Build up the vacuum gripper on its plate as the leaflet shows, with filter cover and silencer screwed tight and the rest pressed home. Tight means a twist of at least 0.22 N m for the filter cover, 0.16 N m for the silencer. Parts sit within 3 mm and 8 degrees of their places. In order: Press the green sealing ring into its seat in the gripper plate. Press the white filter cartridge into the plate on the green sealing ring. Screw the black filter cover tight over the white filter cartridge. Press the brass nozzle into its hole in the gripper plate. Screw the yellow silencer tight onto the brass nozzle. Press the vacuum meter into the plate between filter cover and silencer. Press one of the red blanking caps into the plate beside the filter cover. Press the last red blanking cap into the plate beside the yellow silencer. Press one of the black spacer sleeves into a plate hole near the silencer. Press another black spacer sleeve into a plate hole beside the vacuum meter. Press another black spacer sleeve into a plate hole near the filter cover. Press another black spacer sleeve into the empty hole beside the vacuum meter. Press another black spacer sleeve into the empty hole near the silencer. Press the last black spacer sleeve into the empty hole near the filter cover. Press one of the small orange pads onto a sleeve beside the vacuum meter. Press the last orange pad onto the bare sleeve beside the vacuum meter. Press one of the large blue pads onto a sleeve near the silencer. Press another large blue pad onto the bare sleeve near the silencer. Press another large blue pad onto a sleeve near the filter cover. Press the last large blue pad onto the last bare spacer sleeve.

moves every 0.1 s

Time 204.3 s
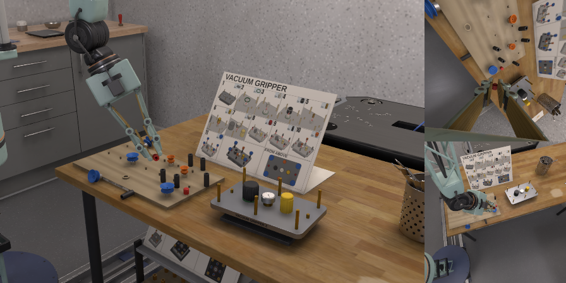C522 R460624548548586482587456523015e426433559

R522492494508514488500
R521494494508514488500
R521495494509513488500
R520495495509513489500
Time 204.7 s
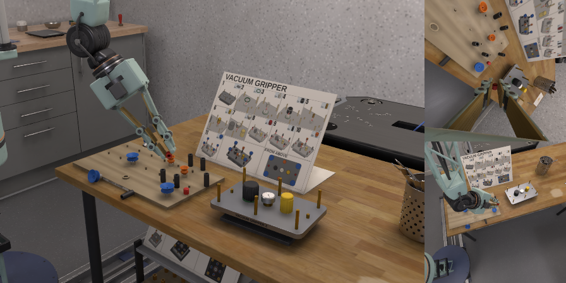C522 R469621546557580482582442500015e427435557

R520495495510513489500
R520495495510513488500
R520497494510512488500
R518497495510511489500
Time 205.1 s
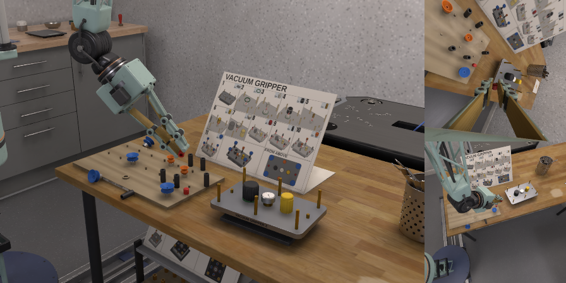C522 R478620544565574482570433476015e429439555

R511498497506506493500
R503499499502502496500
hold
hold
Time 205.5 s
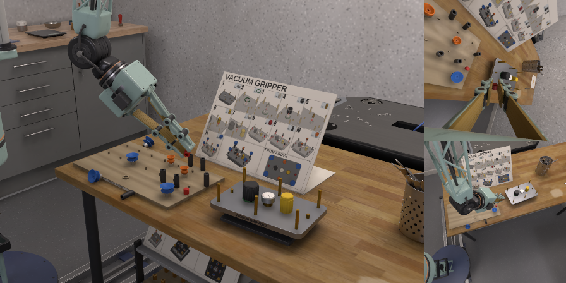C522 R480619543568571482564430468015e431442553

R507501499505504496500
R514500498510509492500
R518500496512511490500
R517499496512510489500
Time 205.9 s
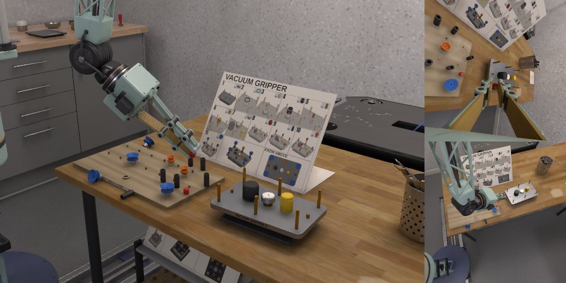C522 R485619542572567482554430453015e432445552

R516499497513510488500
R515501497513509488500
R514501497513509488500
R513502497514509489500
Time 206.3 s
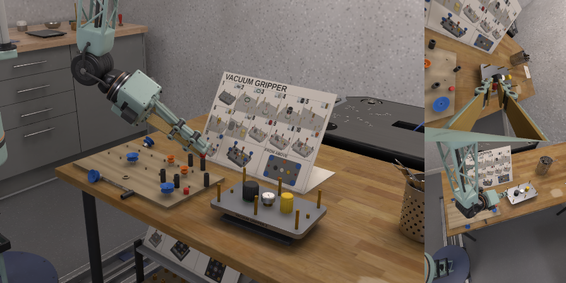C522 R491619541579559483535434434015e436453549

R513503497514508489500
R512503497514508489500
R512504497515507488500
R511504499515507489500
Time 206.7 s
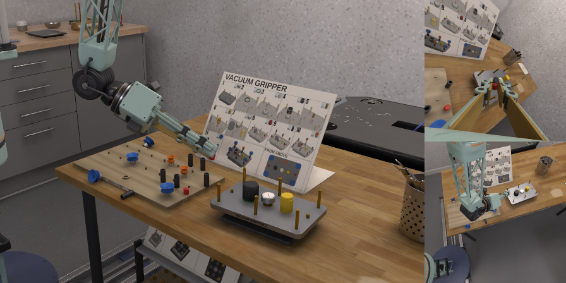C522 R497620540585551485517446418015e440462546

R510504498515506489500
R510504498515506489500
R509505498515506489500
R508505499515506489500
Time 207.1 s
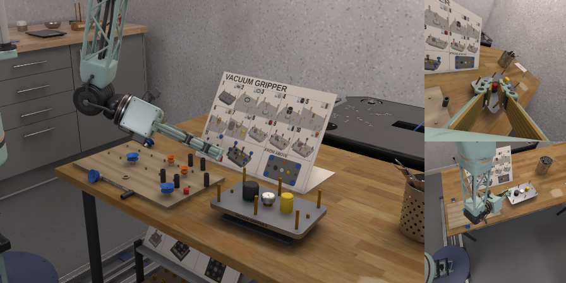C522 R501622539590541487503465406015e443472542

R508505498516505489500
R507506498516504489500
R506507499516504490500
R506507499515504490500
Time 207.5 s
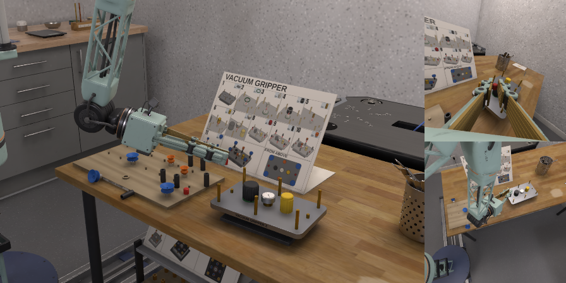C522 R504624539594532489492488401015e446484539

R506512499511503492500
R507516499508502494500
R506521499
R505522500
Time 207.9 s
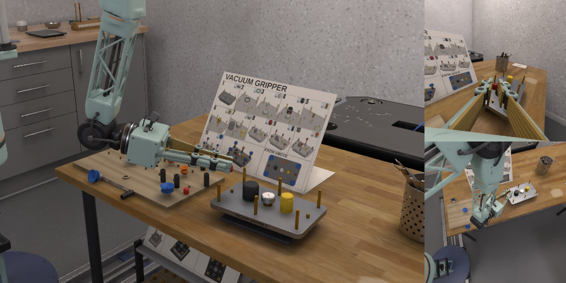C522 R507630538596525489489502401015e449496538

R503520500
R502517500
R501514500
R500513500
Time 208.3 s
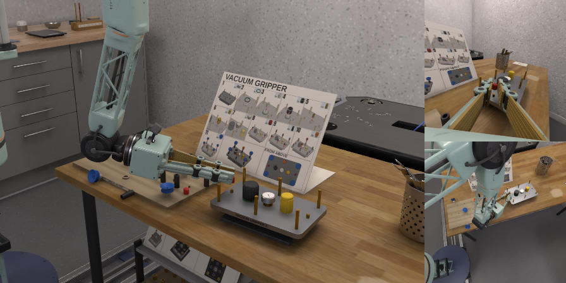C522 R508638538596525489489501401015e450504537

R500510500
R500506500
R500503500
hold
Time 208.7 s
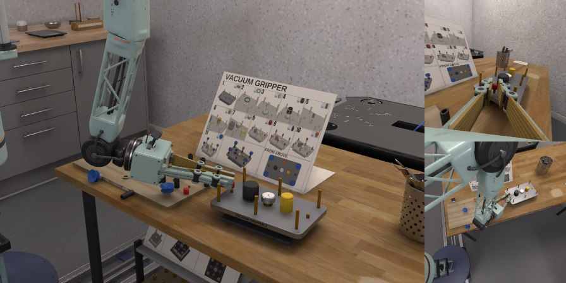C522 R508641538596525489489501401015e451507537

hold
hold
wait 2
R501501500
R501502500
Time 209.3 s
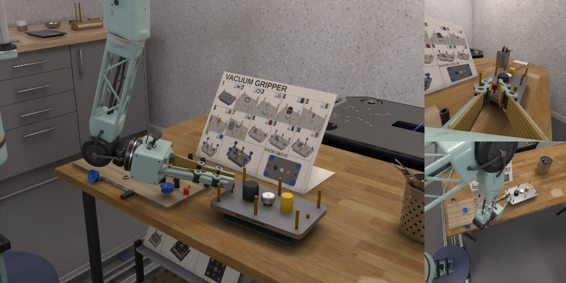C522 R508641538596525489489501401015e451507538

R500503500
R499503500
R500503500
R500503500
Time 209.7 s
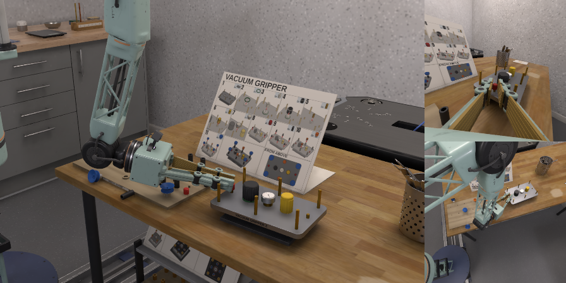C522 R508642538596525489489501401015e451508537

R500503500
R500503500
R500503500
R500502500
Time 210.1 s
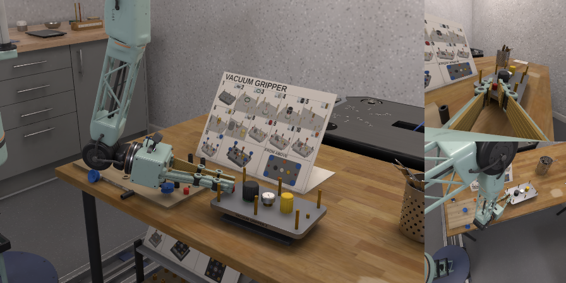C522 R508643538596525489489501401015e451509537

R500502500
R500502500
R500503500
R500503500
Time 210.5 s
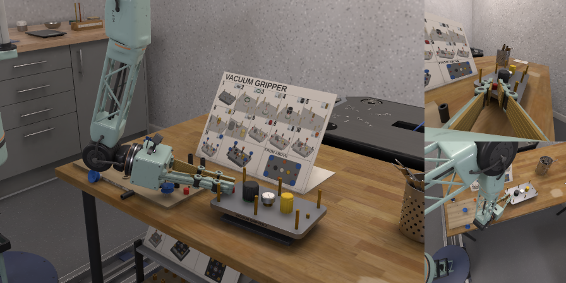C522 R508644538596525489489501401015e451510537

hold
R500502500
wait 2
R500501500
R500500500
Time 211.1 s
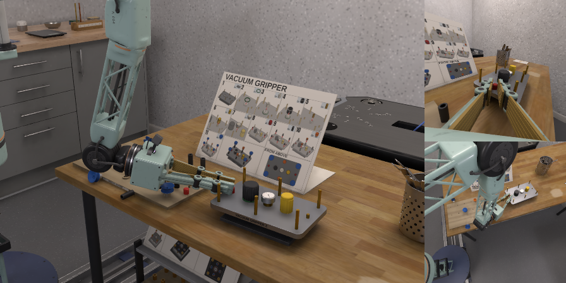C522 R508644538596525489489501401015e451511537

R500499500
hold
R500499500
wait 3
R500501500
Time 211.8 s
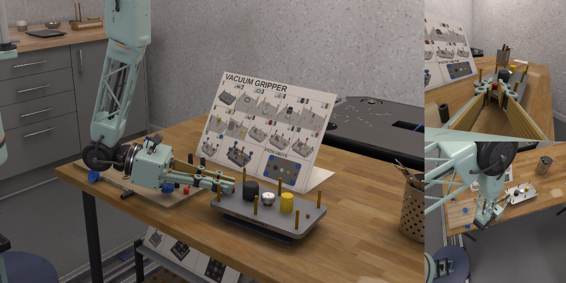C522 R508644538596525489489501401015e451510537

R500502500
R500502500
R500503500
R500504500
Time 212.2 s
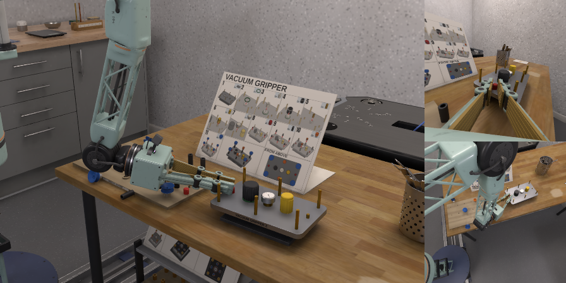C522 R508644538596525489489501401015e451511537

R500505500
hold
hold
R500503500
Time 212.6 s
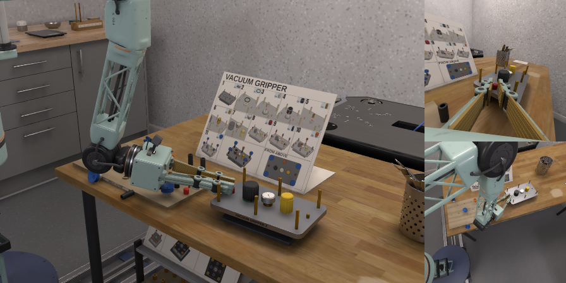C522 R508645538596524489489501401015e451512537

R500501500
R500499500
R500498500
hold
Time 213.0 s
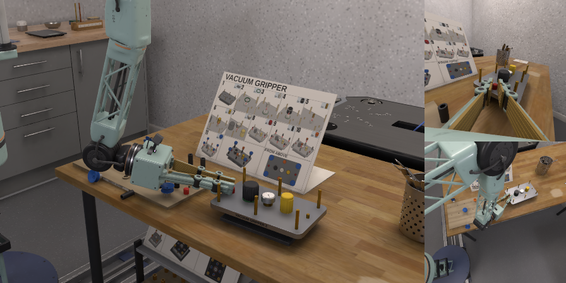C522 R508644538596526489488501401015e451510537

hold
hold
R500499500500500499514
R500499500500500499509
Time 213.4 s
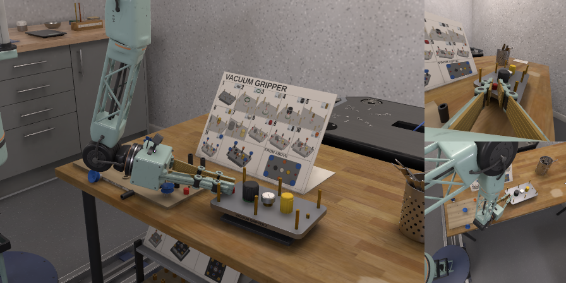C522 R508644538596525489488501401021e451510537

hold
hold
hold
R500499500
R500497500
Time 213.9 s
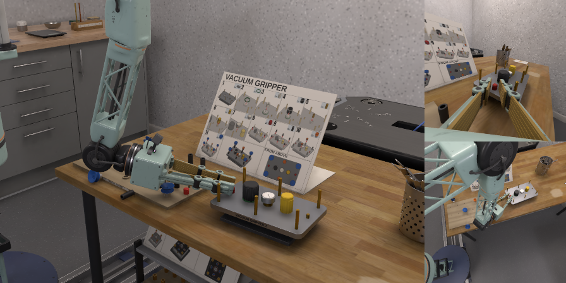C522 R508644538596525489489501401024e451510537

R500492500
R499487500
R499482500
R500479500
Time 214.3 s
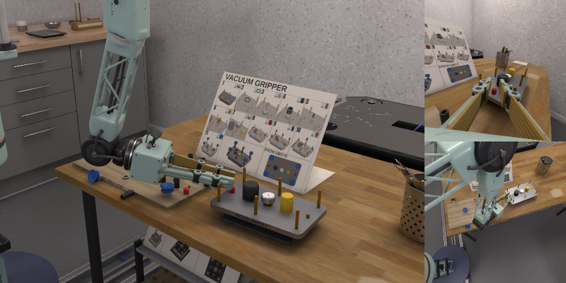C522 R508639538596525489488501401024e450505538

R501481500
R500486500
R500493500
hold
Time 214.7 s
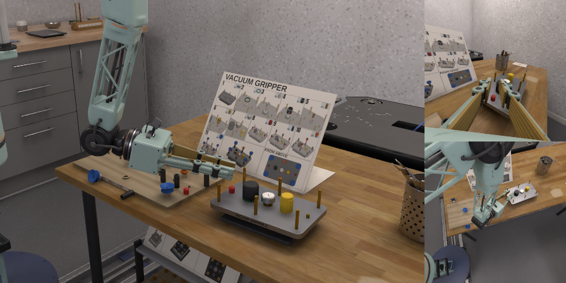C522 R508633538596525489488501401024e449498538

hold
hold
R498497501
R497493501
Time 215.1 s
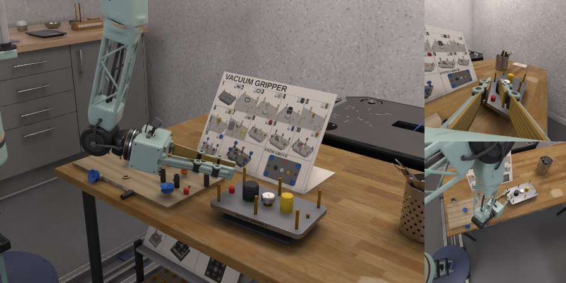C522 R508633538596525489489501401024e449498538

R496487502500500501500
R496484502500500503500
R500484501500500508500
R505487500501500512500
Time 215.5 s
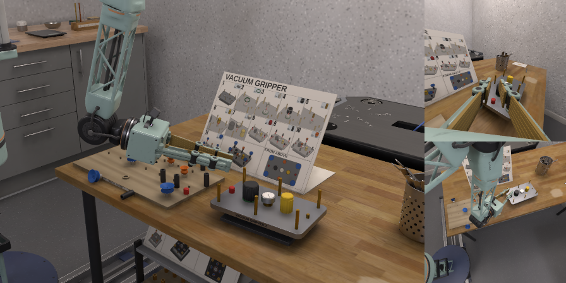C522 R506627539595529489488501401024e448489540

R509491499501500516500
R508493498501500518500
R506494498501500520500
R502495499501501521500
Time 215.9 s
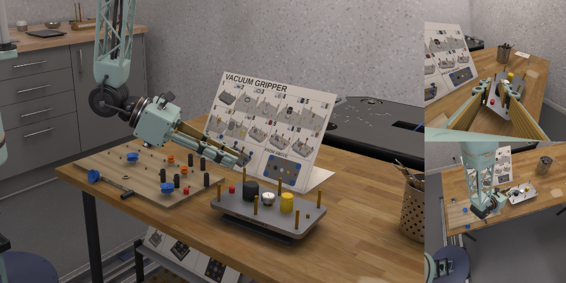C522 R510624538587549490489499401024e442467545

R499495499501501521500
R497496499502502521500
R494498500502502521500
R491499502502502521500
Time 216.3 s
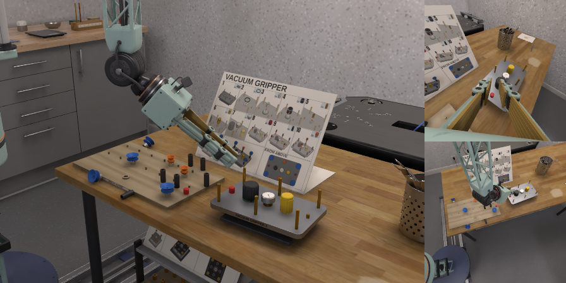C522 R508623538571570490487498401024e434448551

R488501503502503521500
R485502505503503521500
R484503507503503520500
R482505508503503520500
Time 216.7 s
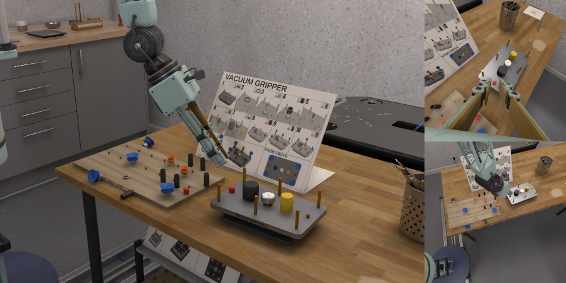C522 R503624540549586490485498401024e429438558

R480507511504503520500
R480507512504502519500
R485505506502502514500
R492504503501501508500
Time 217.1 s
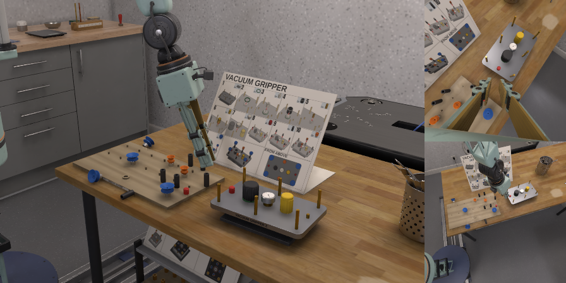C522 R495626544529596493482498402024e429435561

R496503504501501505500
R496503506502500504500
R496502506502500503500
R496502504502500503500
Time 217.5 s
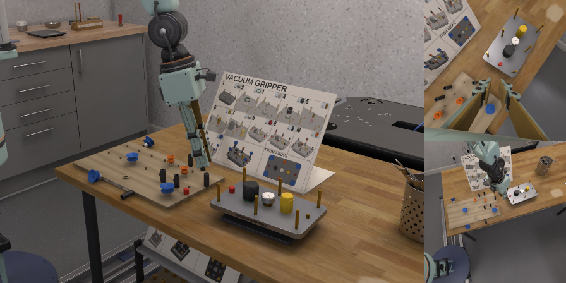C522 R493628546521597494481498402024e429436563

R496502503502500503500
R495502503501500504500
R495503503501501504500
R495503504501501504500
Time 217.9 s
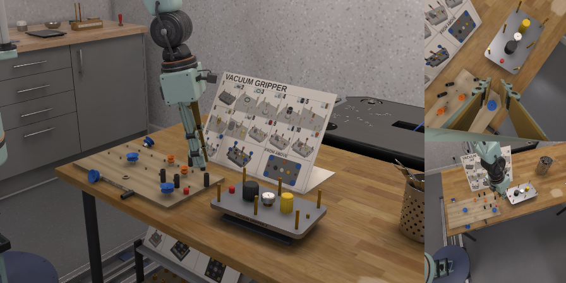C522 R491628547517599495481499402024e430436563

R488506508502501508500
R480510514504501512500
R479517515504502512500
R482522513503502510500
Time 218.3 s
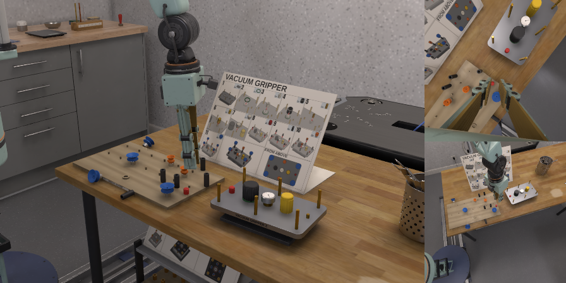C522 R484633551503600499479500402024e433440564

R489525508502501506500
R494527504501500503500
R498527501
R499524501
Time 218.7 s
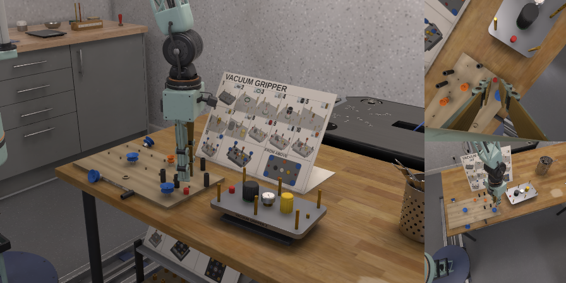C522 R481643554497600501478500402024e438449564

R500520500
R500516500
R500513500
R500511500
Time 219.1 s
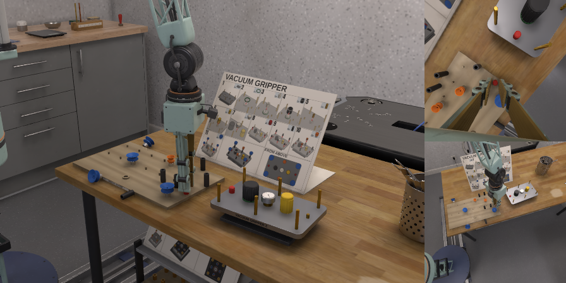C522 R481651554497600501478500402024e441455563

R500508500
R500506500
hold
hold
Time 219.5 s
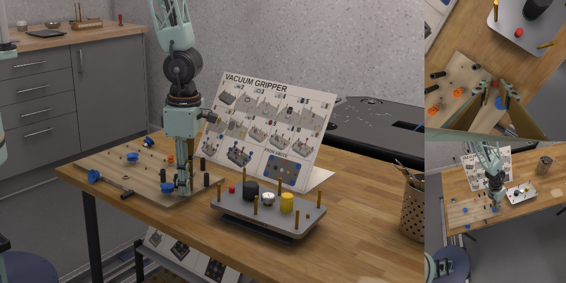C522 R481653554498600501478500402024e442457563

hold
R500500500500500500483
R500500500
hold
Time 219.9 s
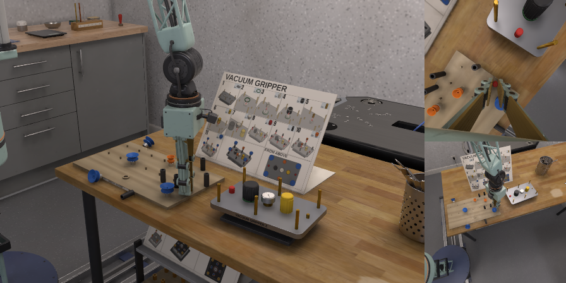C522 R481653554498600501478500402015e442457563

hold
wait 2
R500498500
R500496500
R500491500
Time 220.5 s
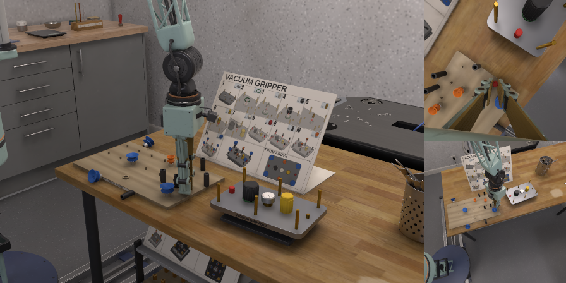C522 R481652554498600501478500402015e442456563

R500487500
R500480500
R501475500
R504469498500501501500
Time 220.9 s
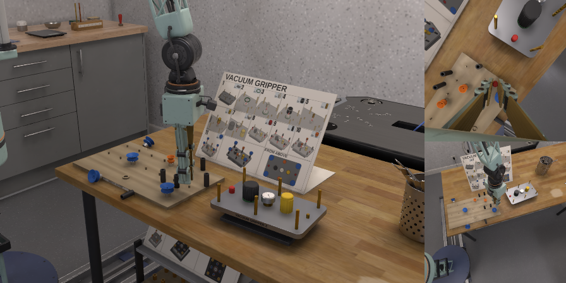C522 R481643554498600500478500402015e439449564

R509467494500503501500
R518466488501505501500
R526468483501508501500
R533473479500510501500
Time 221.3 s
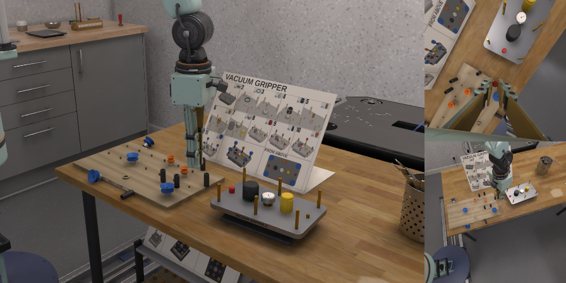C522 R489629548497600501469500405015e433442563

R538479476500512500500
R541488473500514499500
R544495471499515499500
R545499471499515499500
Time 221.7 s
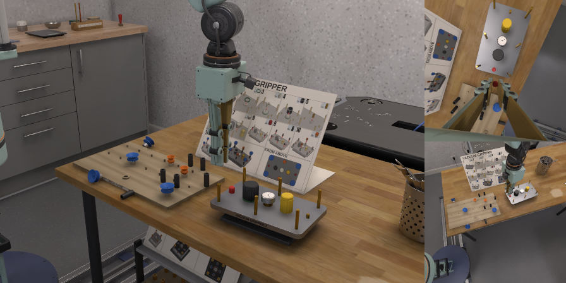C522 R506624538496600502451500413015e435446559

R545500470499516498500
R545500470499516497500
R545501470499516497500
R545502471499516498500
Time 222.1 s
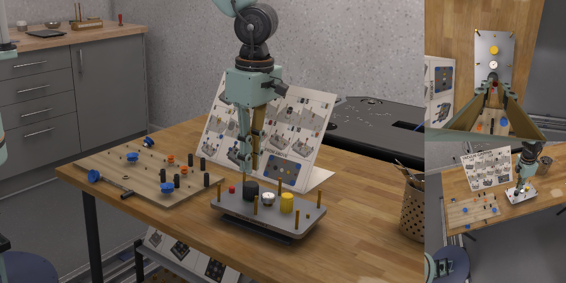C522 R522623527497600503435500424015e441459553

R545502471498515498500
R545502471498515498500
R544502471498515498500
R542505472499513497500
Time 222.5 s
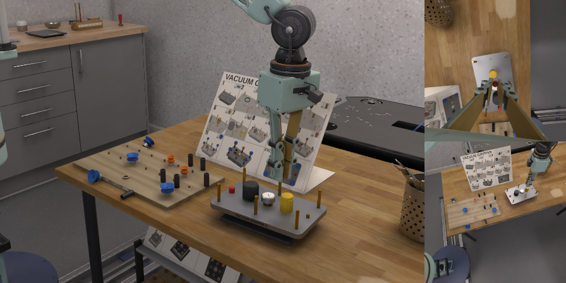C522 R543623515496600503418498442015e447477548

R539509475499509497500
R533514479499505497500
R526518484
R516519489
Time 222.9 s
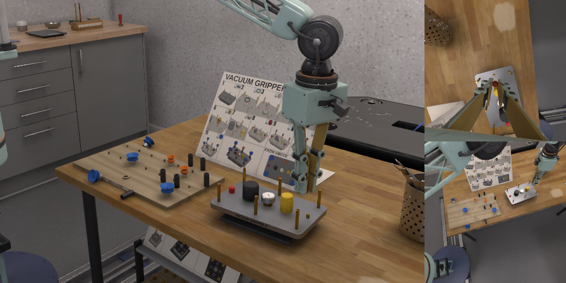C522 R555628507497600503415499448015e452500544

R509518494
R505519497
R502518499
R500516500
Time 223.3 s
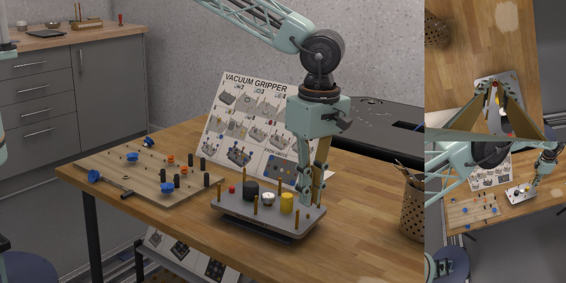C522 R557635506498600503415500448015e453508543

R500515500
R500512500
R500508500
R500502500
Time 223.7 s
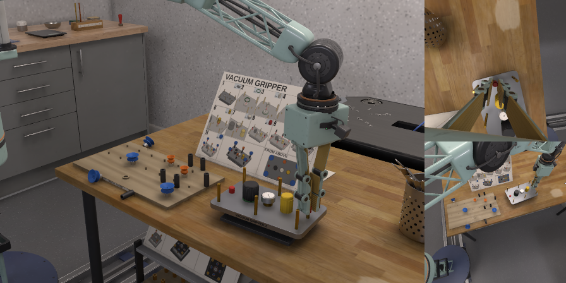C522 R557640506499600502415500448015e453511543

hold
hold
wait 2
R500501500
R500502500
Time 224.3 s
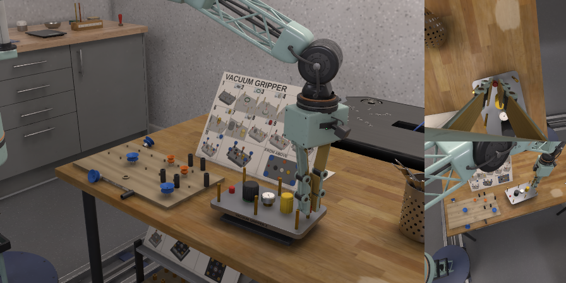C522 R557640506499600502415500448015e453511543

R500503500
R500503500
R500503500
R500504499
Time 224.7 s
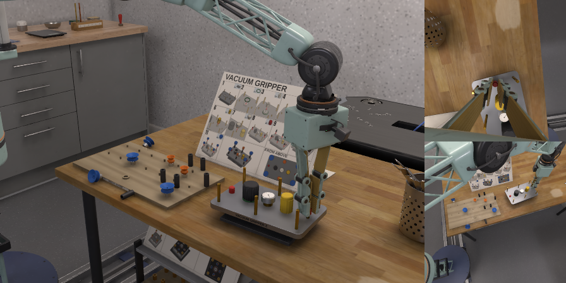C522 R557641506499600502415500448015e453512543

R500504499
R500504500
R500503500
R500503500
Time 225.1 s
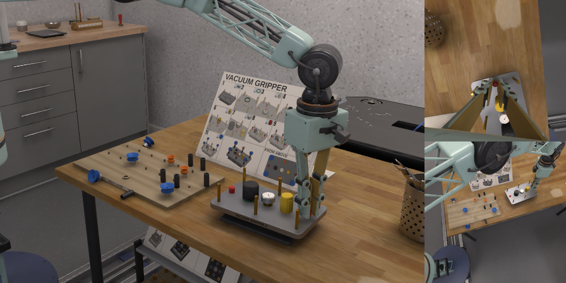C522 R557643506499600502415500448015e454513543

R500503500
R500503500
R500503500
R501502500
